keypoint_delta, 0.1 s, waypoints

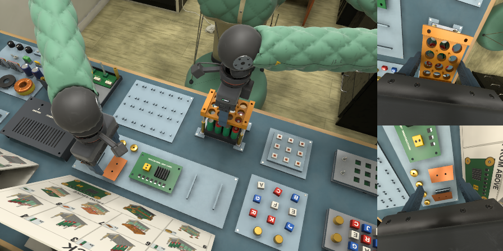R -216 627 288, 0 100 0, -37 0 -93, 78. L 96 587 404, 0 100 -1, 37 1 93, 79. Base. Camera 698, -1 86 52, 100 1 0

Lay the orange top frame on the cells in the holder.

R499500500 L500508499497499493503501511 B500500500
